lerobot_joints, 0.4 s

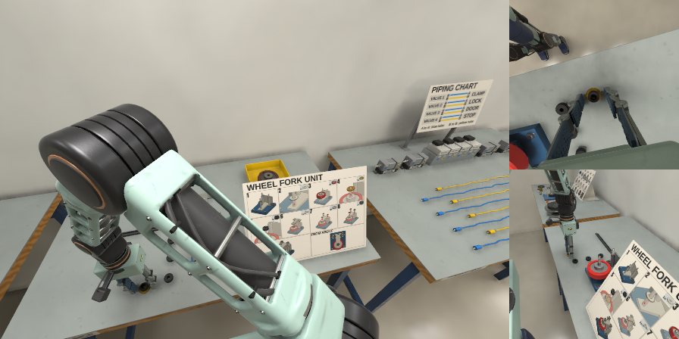R joints -51 44 3 103 -4 32 56, 324 396 22, 0 1 -100, 0 100 1, 48. Torso joints 451. Base. Camera 2 116 715, 73 -17 -66, -23 -97 0
{"j1.pos": -50.8, "j2.pos": 44.4, "j3.pos": 3.1, "j4.pos": 103.3, "j5.pos": -3.7, "j6.pos": 32.2, "j7.pos": 56.2, "grip.pos": 35, "t1.pos": 451.2, "forward.pos": 0.0, "left.pos": 0.0, "turn_left.pos": 0.0}

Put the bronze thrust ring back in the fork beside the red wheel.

{"j1.pos": -51.1, "j2.pos": 44.8, "j3.pos": 2.9, "j4.pos": 103.0, "j5.pos": -3.8, "j6.pos": 32.5, "j7.pos": 56.4, "grip.pos": 16, "t1.pos": 451.1, "forward.pos": -0.1, "left.pos": 0.1, "turn_left.pos": 0.0}
